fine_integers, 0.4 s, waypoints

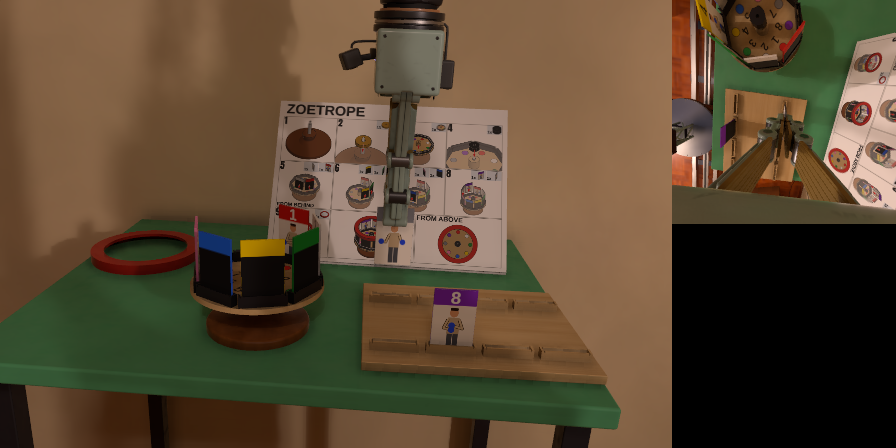R 719 380 153, 0 1 -100, 100 2 0, 1. Camera -74 413 377, 95 6 -30, 7 -100 3
71906,38043,15307,-21967,-22448,-108,143

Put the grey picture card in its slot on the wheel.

71635,40299,23028,-20759,-23613,43,0
